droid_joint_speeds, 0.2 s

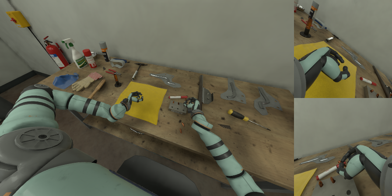R joints 24 20 -37 97 -12 -42 129, 557 -42 220, 54 73 -42, 84 -51 19, 0, tips 15 30 90, 16 46 91, 5 37 54. L joints 44 74 -83 124 -23 -63 -139, 466 217 254, 62 -76 -20, -75 -65 11, 6, tips 14 -26 91, 15 -52 92, 6 -37 62. Torso joints 327. Base. Head 22 46. Camera 92 31 708, 61 26 -75, 37 -93 -2

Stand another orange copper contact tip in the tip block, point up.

[-0.32, -0.60, 0.31, -0.07, -0.64, -0.16, 0.43, 1.00, 0.000, 0.000, 0.000, 0.000, 0.000, 0.000, 0.000, 0.000, 0.000, 0.00, 0.00, 0.00, 0.01, 0.01, 0.00, 0.00, 0.93, 0.000, 0.000, 0.000, 0.000, 0.000, 0.000, 0.000, 0.000, 0.000, -0.002, 0.000, 0.000, 0.00, 0.00, 0.00]
